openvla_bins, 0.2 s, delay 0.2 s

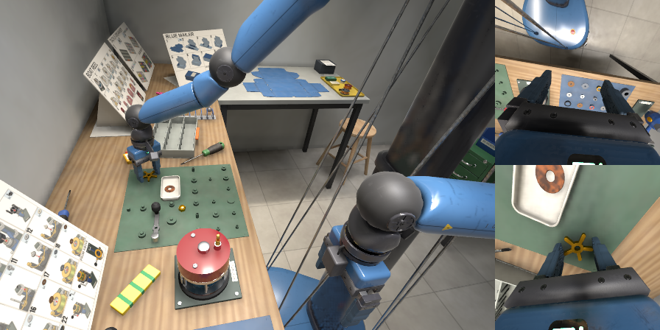R -347 32 943, -9 79 61, -67 41 -63, 54. L 159 221 480, -9 79 61, 21 61 -76, 94. Base. Camera 645, 9 -79 -61

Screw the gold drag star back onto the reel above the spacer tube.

132 114 114 128 125 126 120 128 128 128 128 128 128 255 128 128 128
